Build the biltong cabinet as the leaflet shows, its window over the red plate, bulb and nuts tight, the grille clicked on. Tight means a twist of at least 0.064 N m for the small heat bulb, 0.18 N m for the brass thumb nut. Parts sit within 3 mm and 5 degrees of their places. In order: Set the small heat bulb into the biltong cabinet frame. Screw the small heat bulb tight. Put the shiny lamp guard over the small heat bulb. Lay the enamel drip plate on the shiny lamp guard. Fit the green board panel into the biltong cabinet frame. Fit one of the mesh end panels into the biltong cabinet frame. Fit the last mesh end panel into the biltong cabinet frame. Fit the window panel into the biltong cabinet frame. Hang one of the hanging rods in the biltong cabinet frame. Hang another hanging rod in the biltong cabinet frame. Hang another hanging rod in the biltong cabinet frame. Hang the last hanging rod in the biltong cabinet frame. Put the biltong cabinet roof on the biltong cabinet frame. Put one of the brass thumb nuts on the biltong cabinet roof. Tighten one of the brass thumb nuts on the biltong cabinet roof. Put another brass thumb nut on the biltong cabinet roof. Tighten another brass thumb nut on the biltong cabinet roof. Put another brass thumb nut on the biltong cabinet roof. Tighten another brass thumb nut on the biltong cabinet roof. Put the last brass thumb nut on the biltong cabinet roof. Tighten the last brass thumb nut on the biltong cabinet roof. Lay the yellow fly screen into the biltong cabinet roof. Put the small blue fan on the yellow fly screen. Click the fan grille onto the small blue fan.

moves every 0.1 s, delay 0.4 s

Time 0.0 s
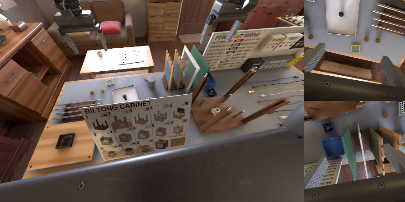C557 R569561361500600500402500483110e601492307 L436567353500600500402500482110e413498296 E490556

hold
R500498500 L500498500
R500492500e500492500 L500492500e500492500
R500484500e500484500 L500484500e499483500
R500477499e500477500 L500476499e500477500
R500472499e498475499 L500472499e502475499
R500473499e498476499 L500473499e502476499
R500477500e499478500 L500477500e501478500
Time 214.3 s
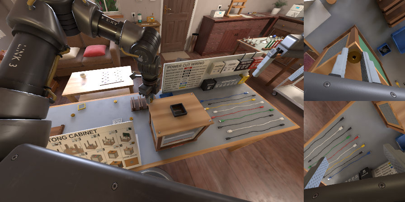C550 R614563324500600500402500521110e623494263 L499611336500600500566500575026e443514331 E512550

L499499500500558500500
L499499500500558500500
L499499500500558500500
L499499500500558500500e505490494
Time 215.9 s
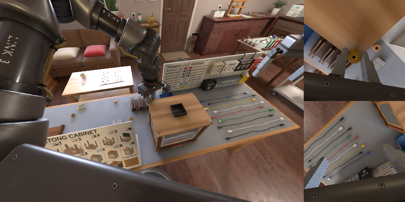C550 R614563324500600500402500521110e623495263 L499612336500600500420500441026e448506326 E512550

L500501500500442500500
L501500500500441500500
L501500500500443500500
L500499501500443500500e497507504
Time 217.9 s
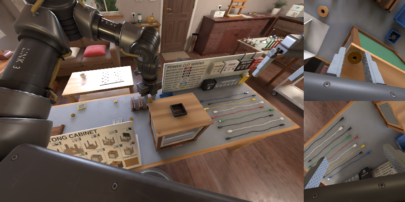C550 R614563324500600500402500521110e623494263 L499611336500600500580500560035e441519334 E512550

hold
hold
L501500499
L501500499500504500478
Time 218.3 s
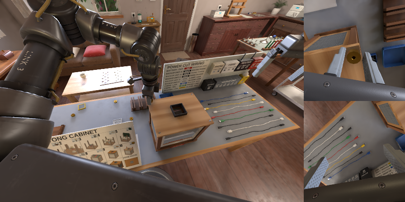C550 R614563324500600500402500521110e623495263 L499612336500600500511500599035e441522335 E512550

L500500500500523500500e502494497
L500500500500544500500
L499500500500556500500
L499500500500559500500e503490496
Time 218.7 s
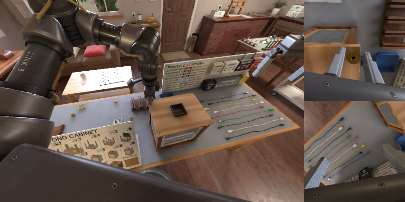C550 R614563324500600500402500521110e623495263 L499612336500600500499500600035e441523335 E512550

L499500500500559500500
L500500500500558500500
L500500500500558500500
L500499500500558500500
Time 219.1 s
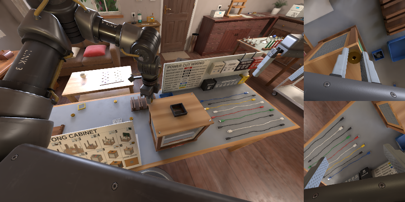C550 R614563324500600500402500521110e623494263 L499611336500600500549500587024e441520334 E512550

L499499499500557500500e504490495
L499499499500559500500
L499499499500558500500
L499499499500558500500
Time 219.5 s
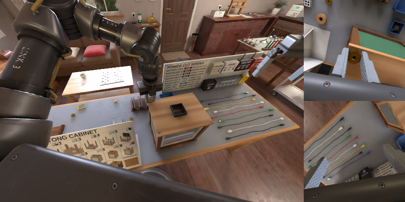C550 R614563324500600500402500521110e623494263 L499612337500600500598500521024e442517333 E512550

L499499499500557500500e504489494
L498499499500558500500
L498499500500557500500
L498499500500557500500
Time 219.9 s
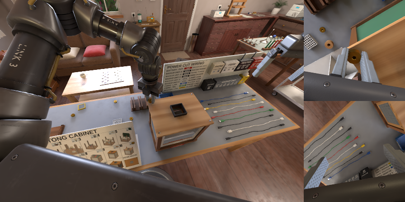C550 R614563324500600500402500521110e622494263 L499612336500600500581500441024e444514331 E512550

L498499500500558500500e504490494
L498499500500558500500
L498499500500557500500
L498499500500558500500
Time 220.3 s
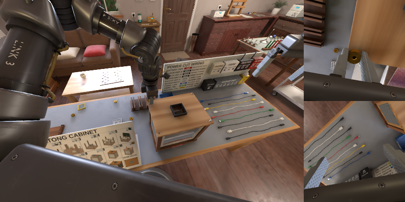C550 R614563324500600500402500521110e622494263 L499612336500600500511500401024e445510329 E512550

L498499500500557500500e504491494
L498499500500551500515
L498499501500511500511
L499499501500469500500
